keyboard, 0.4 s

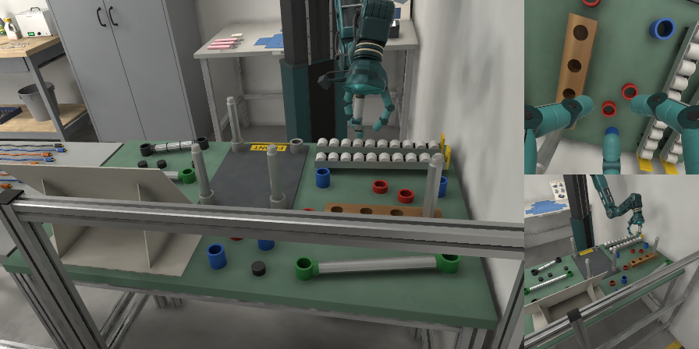R 189 440 844, -1 100 0, 46 0 89, 41, tips 0 -29 152, 25 15 152, -25 14 152. Base. Camera 664, -6 54 84, 99 11 0

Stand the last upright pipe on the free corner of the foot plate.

> d80 r2 s70 q11 x1
